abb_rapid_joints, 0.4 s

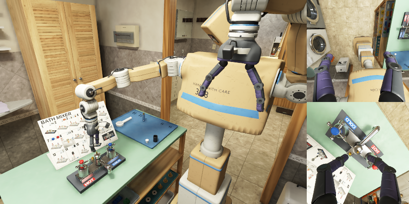R joints 77 41 -81 43 -83 -7 49, 450 -471 177, -1 0 -100, 75 66 -1, 48, tips 0 -32 146, 0 32 147. L joints 159 -8 -146 72 -47 83 -102, 386 121 590, 1 0 -100, 0 -100 0, 126, tips 0 75 146, 0 -74 147. Torso joints 669. Base. Camera 832 220 759, -72 -57 -40, -62 78 1
T_ROB_R: MoveAbsJ [76.9,41.5,-80.8,42.8,-83.3,-7.1,48.5], vmax, fine, tool0;
T_ROB_R: g_MoveTo 47.6;
T_ROB_R: Set_thumb [0.0,-32.2,145.8];
T_ROB_R: Set_index [0.0,32.0,146.6];
T_ROB_L: MoveAbsJ [159.3,-8.5,-145.8,72.3,-47.1,82.6,-102.2], vmax, fine, tool0;
T_ROB_L: g_MoveTo 126.1;
T_ROB_L: Set_thumb [0.0,74.5,146.0];
T_ROB_L: Set_index [0.0,-74.1,146.5];
Set_torso [668.5];
Set_base [0.0,0.0,0.0];

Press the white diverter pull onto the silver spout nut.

T_ROB_R: MoveAbsJ [76.7,42.7,-80.1,45.4,-83.8,-7.7,49.8], vmax, fine, tool0;
T_ROB_R: g_MoveTo 46.2;
T_ROB_R: Set_thumb [0.0,-31.1,145.8];
T_ROB_R: Set_index [0.0,30.1,146.5];
T_ROB_L: MoveAbsJ [159.4,-8.6,-146.0,72.1,-47.0,83.0,-102.3], vmax, fine, tool0;
Set_torso [667.5];
Set_base [0.2,0.0,0.0];
